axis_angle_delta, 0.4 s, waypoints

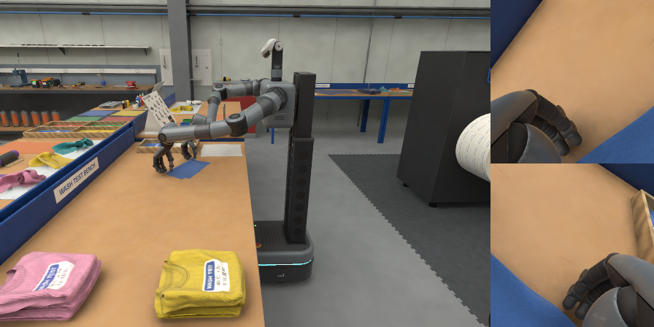R 544 85 30, -24 9 -97, 90 -34 -26, 30, tips 17 23 123, 26 70 125, 6 70 124, -15 71 121. L 642 278 30, -23 12 -97, -87 43 26, 30, tips 17 -24 124, 26 -70 124, 6 -70 124, -15 -70 121. Base. Camera 299 1761 606, -4 -94 -35, -100 4 1

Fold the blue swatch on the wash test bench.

right position: 1.5 -4.8 10.3; rotation: -0.05 -0.35 0.94 27.5; gripper: 3.4; thumb: 0.0 -0.1 0.0; index: 0.0 0.1 0.0; middle: 0.0 0.2 0.0; ring: 0.0 0.2 0.0
left position: 0.0 2.1 10.3; rotation: -0.45 -0.89 0.00 6.8; gripper: 3.3; thumb: 0.0 0.1 0.0; index: 0.0 -0.1 0.0; middle: 0.0 -0.2 0.0; ring: 0.0 -0.2 0.0
base: 0.0 0.0 0.0
